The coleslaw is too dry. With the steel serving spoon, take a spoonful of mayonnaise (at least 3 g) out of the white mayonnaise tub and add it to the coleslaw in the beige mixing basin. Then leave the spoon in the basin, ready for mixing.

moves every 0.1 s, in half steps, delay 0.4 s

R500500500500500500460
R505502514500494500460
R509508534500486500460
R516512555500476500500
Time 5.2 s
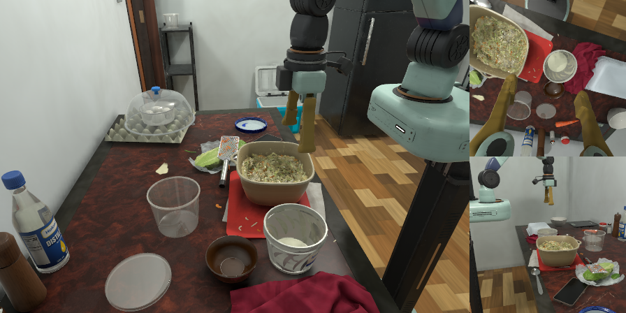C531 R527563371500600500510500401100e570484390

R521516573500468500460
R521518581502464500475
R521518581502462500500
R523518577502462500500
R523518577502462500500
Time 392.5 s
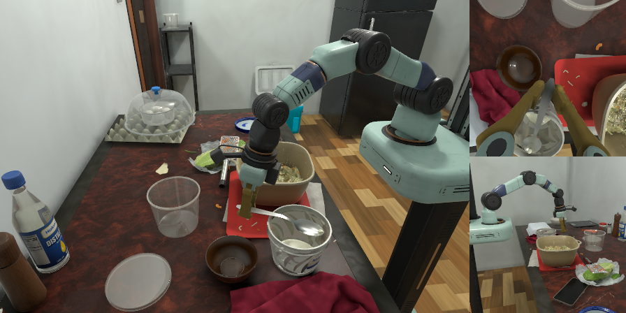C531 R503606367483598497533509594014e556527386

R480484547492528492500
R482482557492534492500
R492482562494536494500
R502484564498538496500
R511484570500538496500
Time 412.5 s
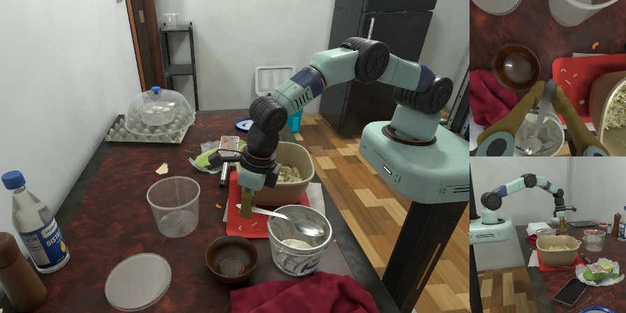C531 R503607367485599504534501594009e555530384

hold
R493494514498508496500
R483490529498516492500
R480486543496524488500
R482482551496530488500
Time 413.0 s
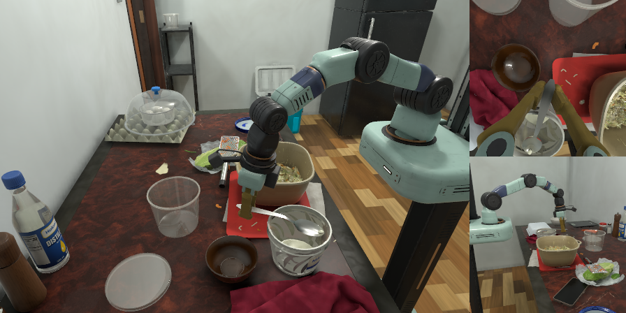C531 R503607367485599504533501594009e555530384

R488482556496532490500
R498484558498534494500
R506484560498536496500
R512484564498534496500
R519486573500534498500
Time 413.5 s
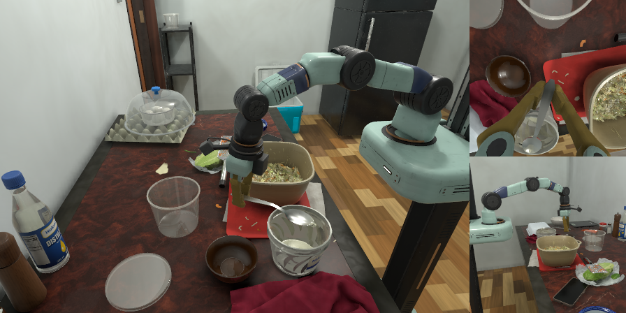C531 R499604375493600502549501587009e551535389

R525488585500534498500
R530490593500530498500
R530494595502526498500
R530496595502524498500
R530496595502522498500
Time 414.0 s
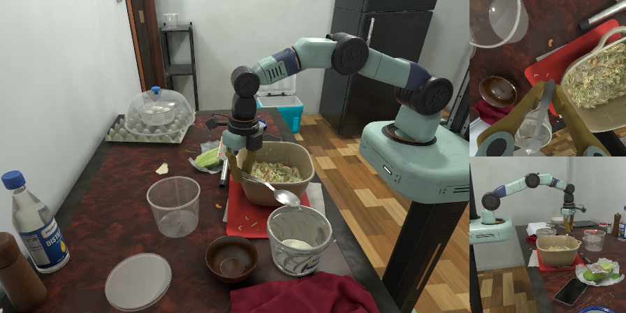C531 R502599394497600500576502565009e553526401

R530498595502520500500
R528498595504518500500
R528496595506518500500
R526494595510520502500
R520492591516518503500
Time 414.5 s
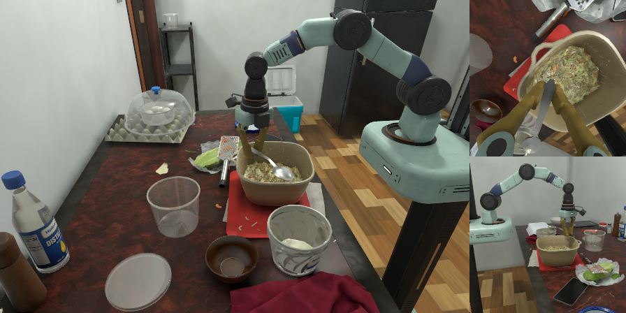C531 R509598417498600500588502547009e557520411

R513490584522516505500
R506490564524512507500
R502490540520508505500
R499494518
hold
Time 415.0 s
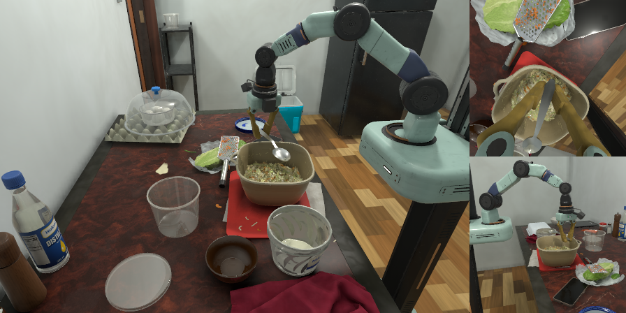C531 R516597442497600506595501531009e561518421

hold
hold
hold
hold
hold
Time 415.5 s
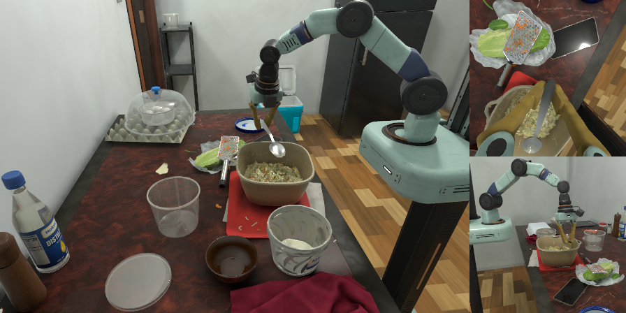C531 R517595452495598520597500525009e563516421

R496492502510500504500
R494486504520500505500
R492478504528502507500
R492474504534502509500
R492474500536502509500
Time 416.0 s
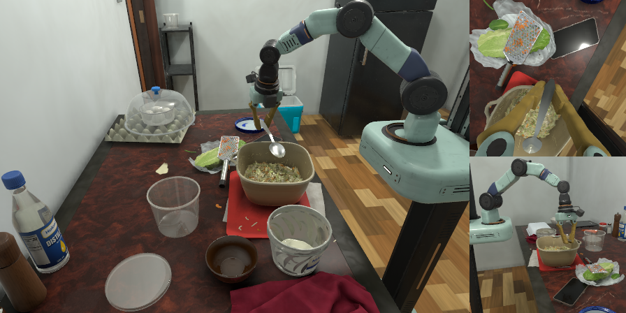C531 R517595452494598520597500525009e563516421

R492476496536500509500
R492476494536500509500
R492478492536502509500
R494478488536502509500
R493482486536502509500
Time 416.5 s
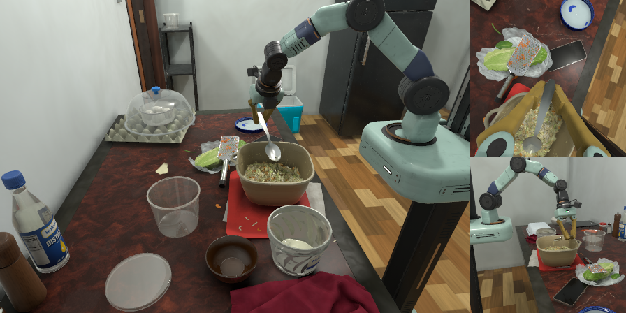C531 R515589453489589545597500524009e564512414

R495486484536502509500
R495490480536502509500
R495496478538502511500
R495506476536500511500
R497524480526500507500
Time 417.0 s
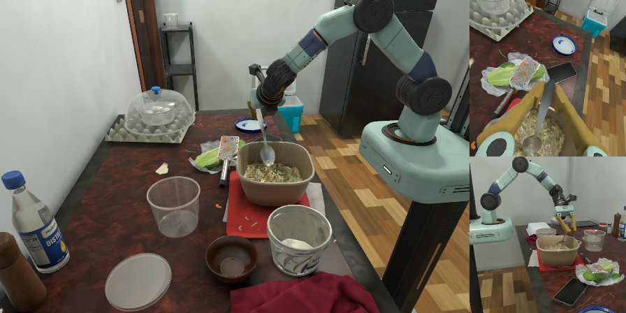C531 R513584450483567572597499523009e563512406

R501538482516500503500
R507530468510500502500
R512512451508500502500
R512482448510500502500
R510458456510502502500
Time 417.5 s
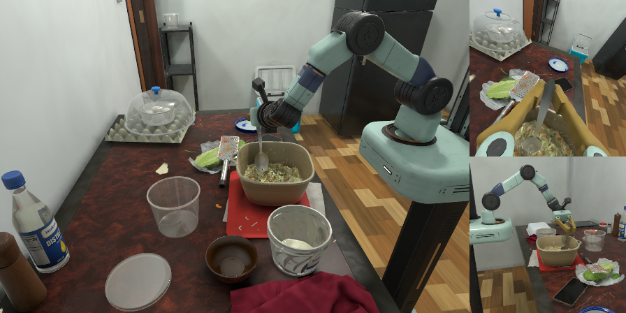C531 R512585444480540590598500522009e556522397

R507446476504502500500
R504446494498502500500
R500456504496500500500
R500468506496500498500
R500482504
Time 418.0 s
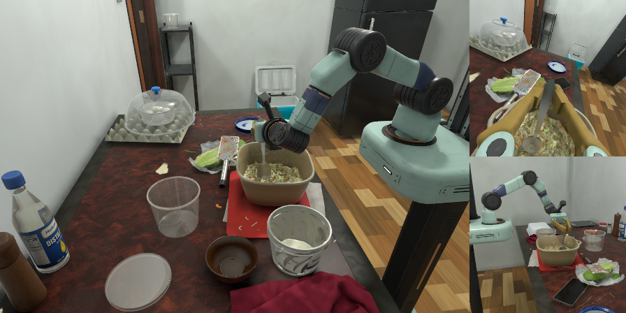C531 R514584433479530593597500522008e555526388

hold
hold
hold
hold
hold
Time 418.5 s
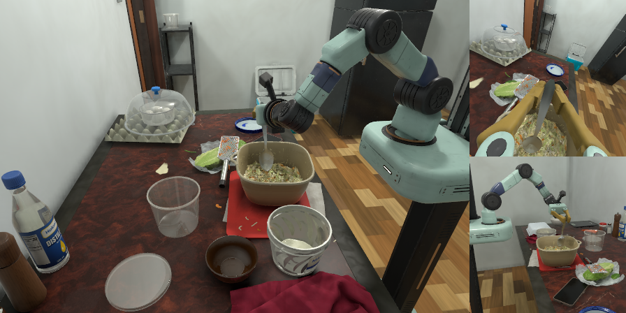C531 R514574433479533592598500522009e560518390

hold
hold
hold
hold
hold
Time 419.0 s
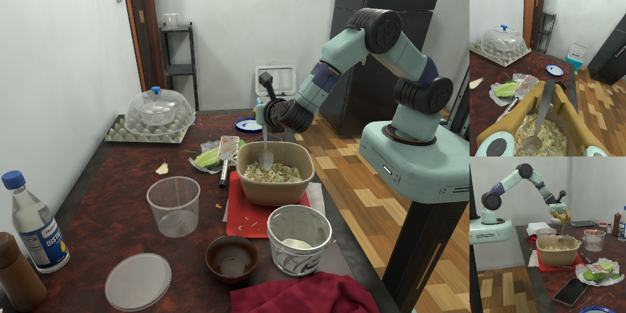C531 R514574433479532592598500522009e560518390

hold
R500486496494492500500
R498468490490484498500
R497456478488476496500
R497454466486468495500
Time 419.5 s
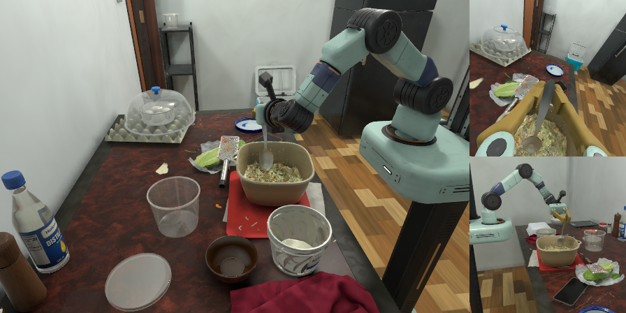C531 R514574433479532592598500522009e560518390

R496462440488464496500
R495474416492466496500
R494486398496466496500
R496496392498466498500
R498500390498468500500
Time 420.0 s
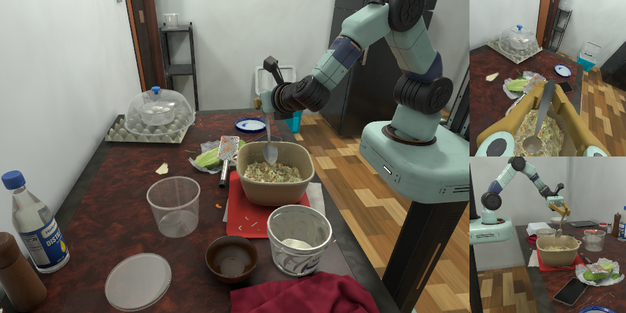C531 R514566428465541584592500539008e570508392

R498502390498470498500
R498504390498470498500
R496510390498468498500
R494522394496466498500
R488538402496464494500
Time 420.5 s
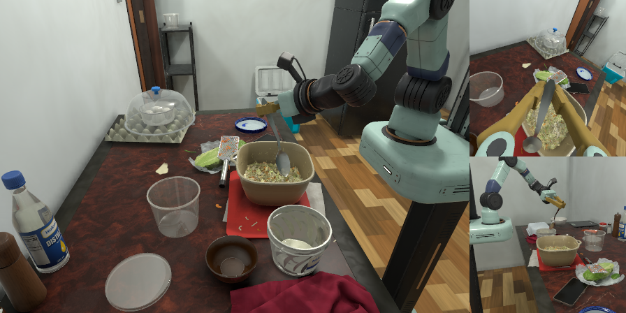C531 R513562402442545568576501565008e579505387

R479564427496466492500
R472588453494468488500
R469602475491468486500
R469602487491472486500
R478586493494478488500
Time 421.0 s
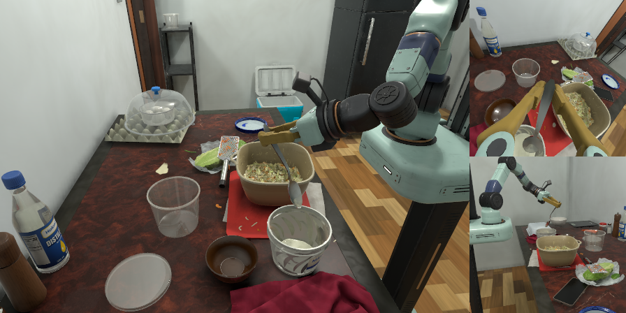C531 R511566374426548547554500584009e580508378

R484562495496484490500
R492534496496490494500
R498512498498496498500
hold
hold
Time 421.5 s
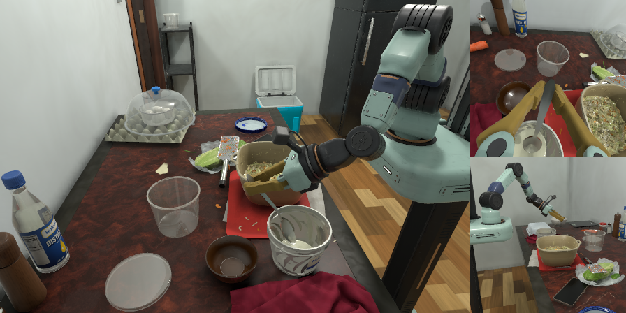C531 R503590366422557525532501595009e572517374

R500500502
hold
hold
hold
hold
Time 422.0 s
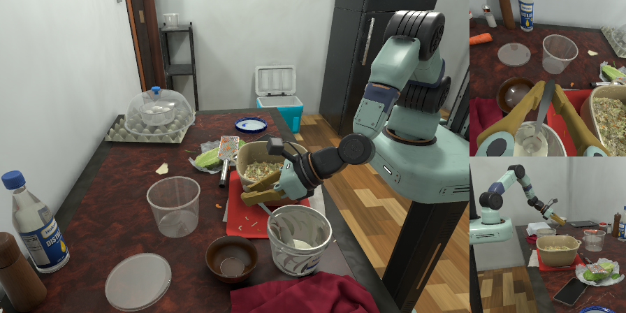C531 R503594366422559521527501596009e570518374

hold
hold
hold
hold
R502498502498500502500
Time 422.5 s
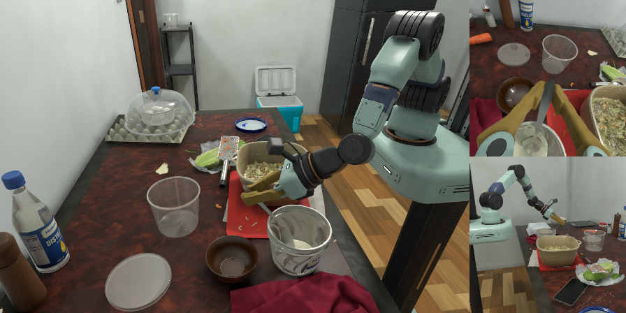C531 R502594366422559521527501596009e570518374

R508492506492502512500
R516486507487502525500
R520486509485504531500
R522488509483504531500
R522492509483504531500
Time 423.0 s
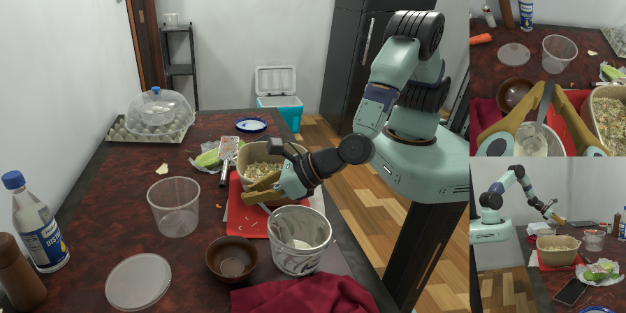C531 R503594366422559521528502596008e570518374

R522494509483504531500
R522498511483504531500
R522502509485504529500
R512512504491502518500
R498524498494500504500
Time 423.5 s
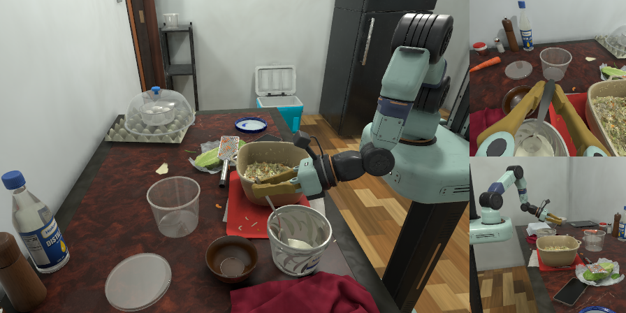C531 R508591368410539517527522594008e572520371

R490528494490492490500
R490526492485484481500
R494522488485480475500
R497520486489478474500
R499518484495478476500
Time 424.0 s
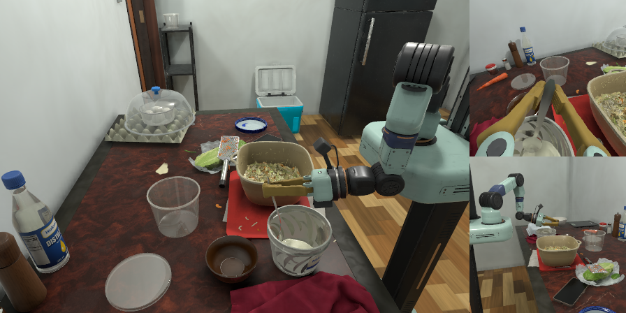C531 R512593369404523515523537590009e571529364

R503518486499478476500
R508516492501478478500
R510508500505480482500
R506484510504494496500
R503462518502508510500
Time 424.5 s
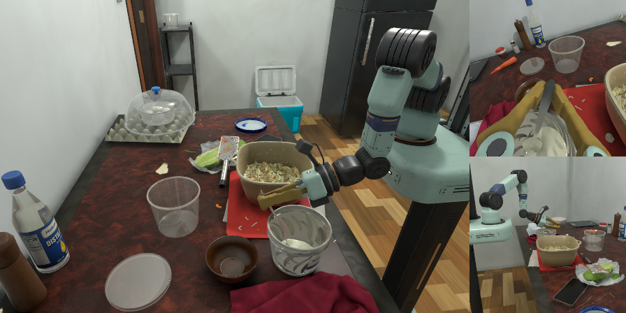C531 R510599366410542496516543589008e567524372

R503464522501520520500
R505476524501526526500
R507486522501528528500
R509492520501528526500
R509504514501522520500
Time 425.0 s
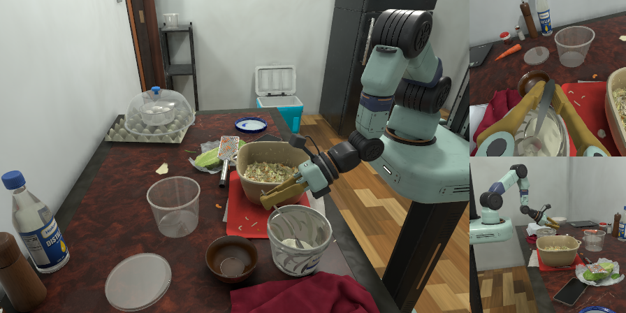C531 R512598367414550488511539591008e567518378

R504514508499514514500
R496518496496500500500
R487516486495488486500
R487512482497480480500
R491512482497478480500
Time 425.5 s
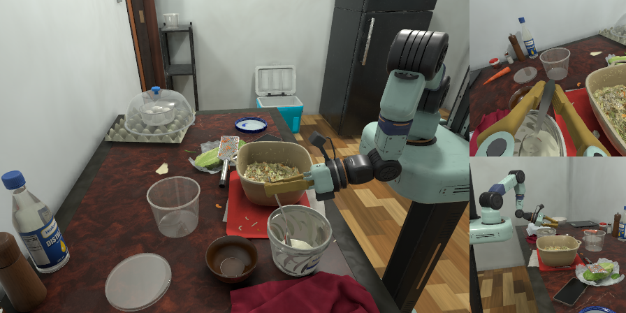C531 R514595372405530510522542588008e570526367

R495510484499478482500
R497510486503478482500
R500510490505478482500
R502508492507478484500
R500492490512484492500
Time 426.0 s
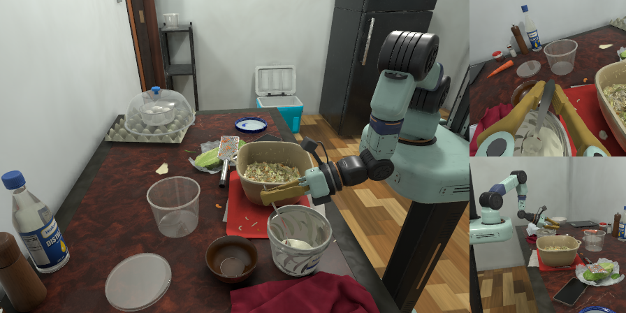C531 R511599369408539500518543589008e567525371

R496476488516492499500
R493468486518496503500
R493470484520496505500
R493478482524494507500
R495486478530494509500
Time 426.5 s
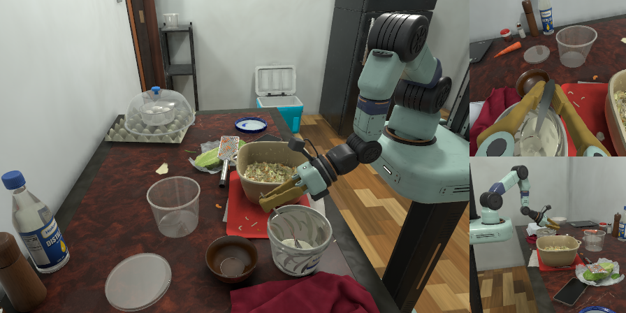C531 R511600366416552486507535593008e566519378

R495492474532494509500
R497494472530492507500
R497496474530492505500
R499500474532492507500
R499504474532492507500
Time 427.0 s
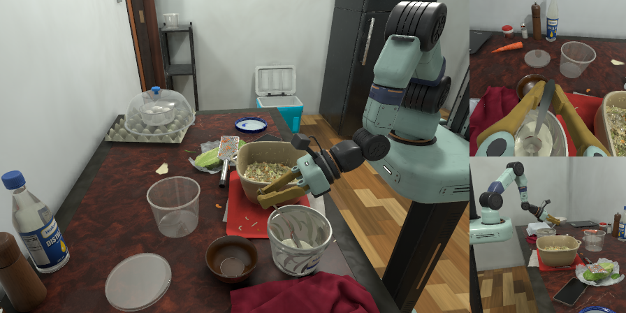C531 R509593361414550494501514599008e571515376

R499508474530492507500
R499518476530494507500
R499526482528494505500
R498524492516500495500
R498516504502506488500
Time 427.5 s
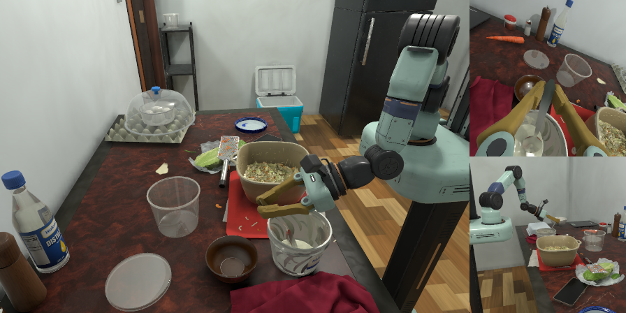C531 R509593354411545502494484599008e574520369

R498510510495510486500
R500508512495512486500
R500508512495514486500
R502508510494512488500
R504508504492512488500
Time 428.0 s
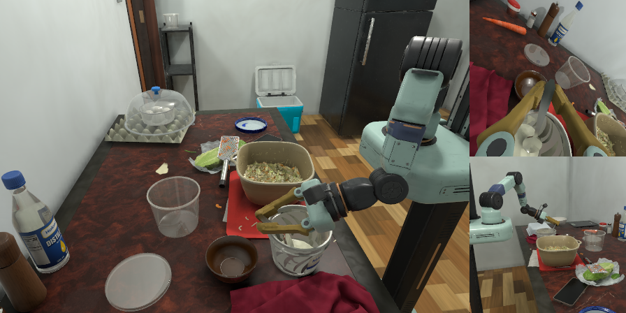C531 R508599351411545509493467594008e573526364

R504502502492512490500
R500482498496504498500
R496464496500494508500
R494468498505488516500
R496480498507486520500
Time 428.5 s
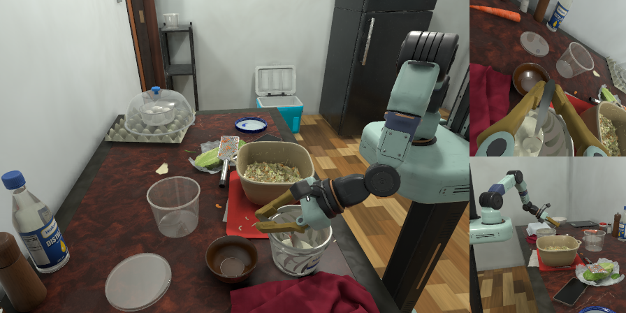C531 R509601353419556516500473596008e573525366

R496490496507486520500
R498494498505486520500
R500506500505488516500
R500516502504492510500
R498520506504500496500
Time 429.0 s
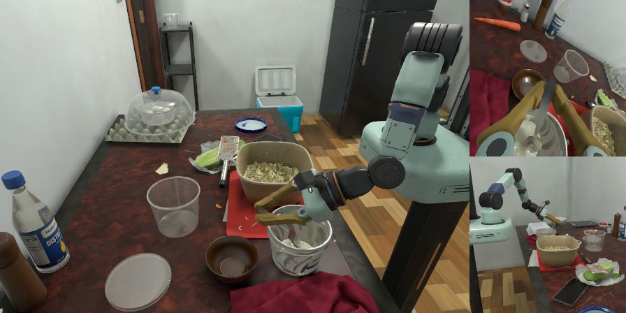C531 R508595353414550512497472596008e574522367

R498518510501508484500
R500516510499512480500
R504514510499512480500
R508514508497512480500
R508514506495512482500
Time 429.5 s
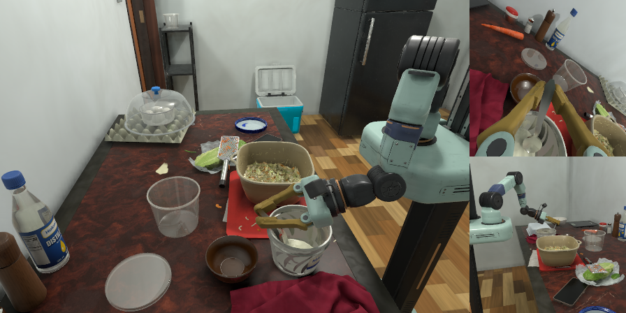C531 R507597353410542508493467594008e573526365

R508512502491512484500
R508506498489512486500
R496484502488512492500
R480462511484510499500
R475466521476510503500
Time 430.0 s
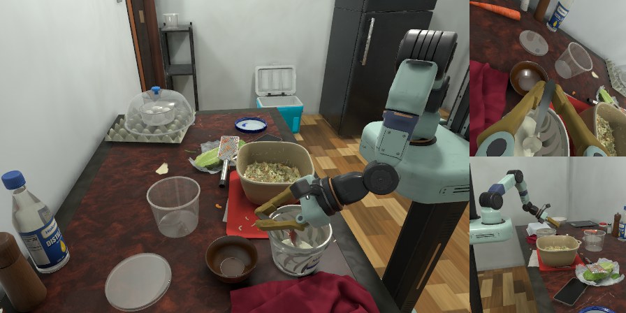C531 R509601355419556516498470595008e572524367

R473484527472512505500
R475494527472512505500
R477498525474510505500
R487500517484506503500
hold
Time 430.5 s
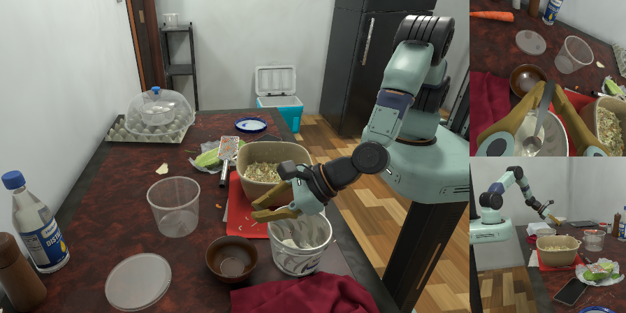C531 R506596357423563515506485599008e572519371

hold
hold
hold
hold
hold
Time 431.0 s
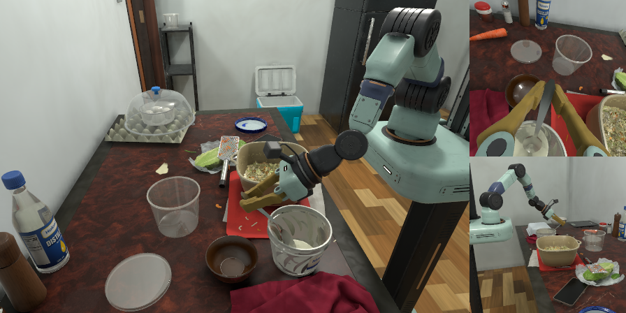C531 R502596362422562509514503599008e569517376

hold
hold
hold
hold
hold
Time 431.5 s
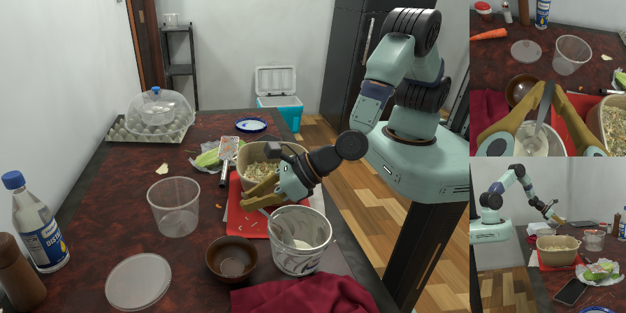C531 R502596362422562509514502599008e569517376

hold
hold
R502502492498492502500
R503506482498484504500
R503508480498478504500
